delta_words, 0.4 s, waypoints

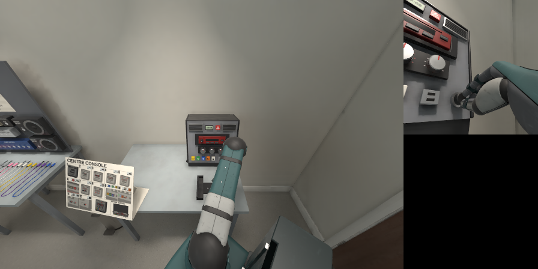R 194 710 654, 4 37 93, 54 -78 30, 4, tips 15 38 124, 21 58 126, 4 56 125. Base. Head -50 36. Camera 808, 0 58 81, 100 0 0

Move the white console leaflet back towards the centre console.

R up 2 near 9 tipaway 0 open 7t500494500i500504500m500506501 B500500499 E499500
